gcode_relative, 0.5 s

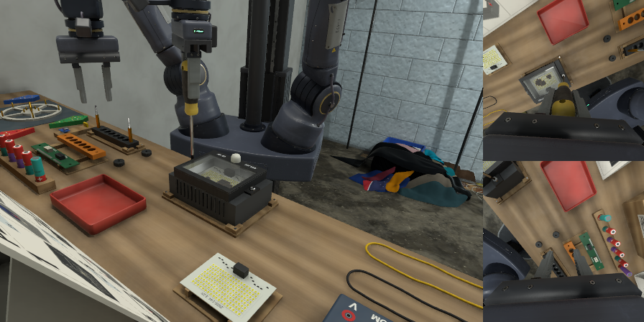R 423 -229 973, 0 0 -100, 72 -70 -1, 39. L 432 4 1017, 0 -1 -100, -76 -65 1, 33. Base. Camera 978 285 1163, -86 -27 -43, -32 94 5

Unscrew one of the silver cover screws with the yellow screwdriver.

T2 G91 G1 X-0.8 Y0.7 Z0.1 A0.0 B0.2 C62.5 S0.0
